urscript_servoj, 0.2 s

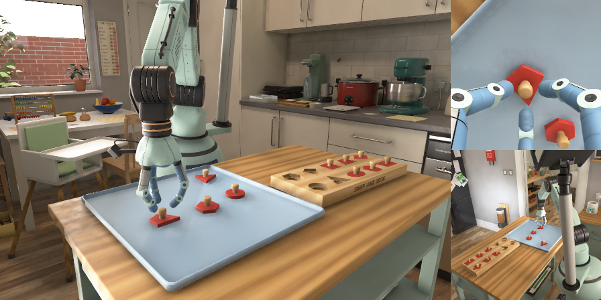R joints 39 37 86 6 51 -157, 428 -354 933, 0 0 -100, -41 91 0, 33, tips 0 -25 146, 21 12 146, -21 13 146. Torso joints 280. Base. Camera 1022 -637 1224, -76 59 -26, 61 79 0
servoj([0.6769, 0.6456, 1.5086, 0.1093, 0.8840, -2.7319])
rq_move(196)
set_thumb([0.000, -0.025, 0.146])
set_index([0.021, 0.012, 0.146])
set_middle([-0.021, 0.013, 0.146])
set_torso([0.280])
set_base([0.000, 0.000, 0.0000])

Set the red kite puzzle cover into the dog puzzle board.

servoj([0.6744, 0.6631, 1.5113, 0.1110, 0.8633, -2.7322])
rq_move(195)
